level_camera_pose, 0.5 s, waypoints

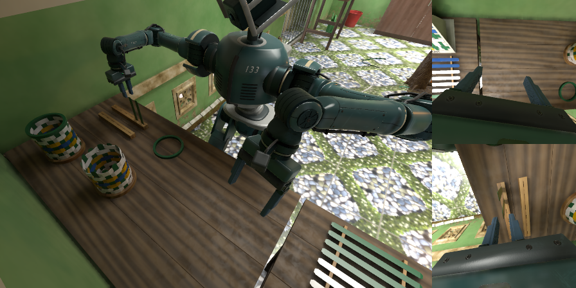R -395 545 810, 0 100 0, -58 0 -81, 22. L 80 408 227, -30 92 -25, -64 0 77, 90. Base. Camera 732, 1 74 68, 100 -2 0
R401636453500600500442500419022 L520602307470592475436500577090 B500500500

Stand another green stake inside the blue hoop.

R401639452500600500441500419022
